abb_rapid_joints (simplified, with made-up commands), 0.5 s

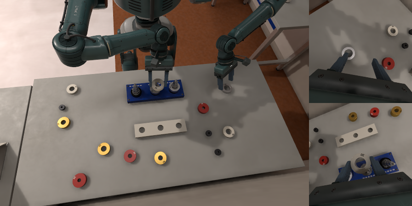R joints 89 12 -100 121 -123 95 117, 375 4 163, 49 -4 -87, -10 -99 -1, 55. L joints 94 77 -124 135 -143 74 106, 370 350 97, 41 27 -87, 57 -82 1, 72. Torso joints 466. Base. Camera 729 -79 787, -39 8 -92, 13 99 3
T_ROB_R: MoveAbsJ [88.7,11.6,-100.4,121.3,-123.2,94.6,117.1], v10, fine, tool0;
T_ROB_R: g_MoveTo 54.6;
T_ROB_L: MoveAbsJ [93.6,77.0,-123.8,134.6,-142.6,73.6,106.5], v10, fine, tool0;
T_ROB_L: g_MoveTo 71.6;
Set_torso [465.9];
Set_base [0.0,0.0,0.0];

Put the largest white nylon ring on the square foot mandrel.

T_ROB_R: MoveAbsJ [86.1,-2.4,-101.8,114.0,-126.5,90.4,110.9], v300, fine, tool0;
T_ROB_R: g_MoveTo 43.8;
T_ROB_L: MoveAbsJ [89.3,80.8,-125.6,128.9,-147.2,68.2,108.1], v150, fine, tool0;
Set_torso [466.9];
Set_base [-0.1,0.0,0.0];
